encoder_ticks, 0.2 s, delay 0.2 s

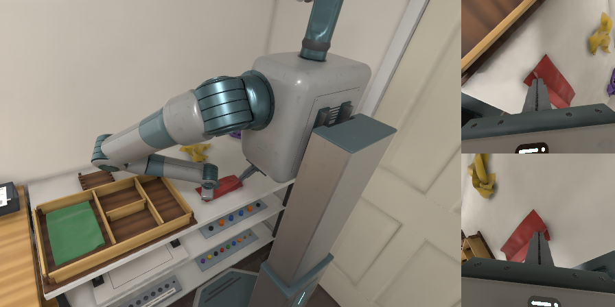R joints 35 53 -99 123 0 -51 -26, 382 -181 34, 41 31 -86, -69 -50 -52, 2. L joints 53 27 -122 119 1 -66 -2, 377 26 31, 40 -33 -85, 69 -51 52, 2. Torso joints 928. Base. Camera -319 550 855, 62 -56 -56, -60 -79 12
2448,2654,922,3450,2052,1463,1747,2,2648,2351,659,3407,2057,1293,2023,2,928,0,0,2048

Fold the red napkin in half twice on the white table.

2518,2627,963,3465,2265,1363,1803,0,2697,2340,737,3405,2271,1271,2076,0,928,0,0,2048
